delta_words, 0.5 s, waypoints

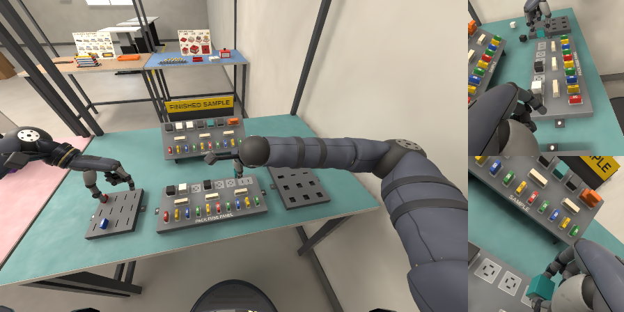R 14 439 360, 0 100 0, -17 0 99, 12, tips 15 28 124, 15 66 125, 7 44 63, -10 43 56, -22 41 51. L -353 412 256, 20 91 -37, -87 0 -49, 42, tips 15 -8 124, 15 -86 125, 6 -44 74, -10 -40 66, -22 -39 59. Base. Head 0 45. Camera 551, 0 71 71, 100 0 0

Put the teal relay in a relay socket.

R left 68 down 29 away 3 ccw 1 tipleft 1 close 12t501512497i502488497m500500500r500500500l500500500 L up 1 tipaway 0 close 1t500500500i500500500m500500500r500500500l500500500 B500500500
